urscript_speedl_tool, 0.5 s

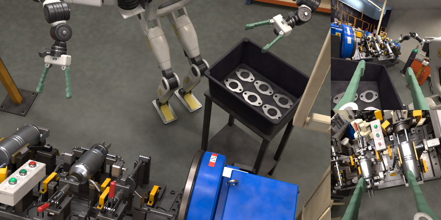R -503 1343 990, -16 63 -76, -95 10 29, 124. L 367 1367 1294, -88 7 -46, -47 -15 87, 124. Camera 2466, -3 83 55, 100 3 0

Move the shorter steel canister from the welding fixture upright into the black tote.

speedl(in_tool([-0.001, -0.119, 0.202, 0.19, -0.29, -0.03]), a=5) # right
rq_move(0) # right
speedl(in_tool([0.000, 0.000, 0.000, 0.00, 0.00, 0.00]), a=5) # left
rq_move(0) # left
